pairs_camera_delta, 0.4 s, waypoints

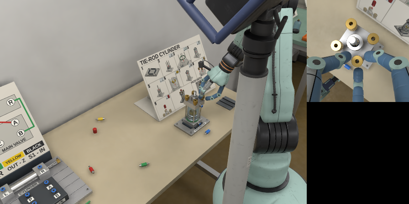R 217 -30 1272, -47 70 54, 59 -20 78, 26, tips 0 -21 147, 18 10 146, -18 11 146. Base. Camera 916, 0 -79 -61

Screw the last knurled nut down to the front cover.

rotation rx=+24.2 ry=-35.4 rz=-27.1 grip=-1 index index_x=+0 index_y=+0 index_z=+0 middle middle_x=+0 middle_y=+0 middle_z=+0 | base forward=+0 left=+0 turn_left=+0.0
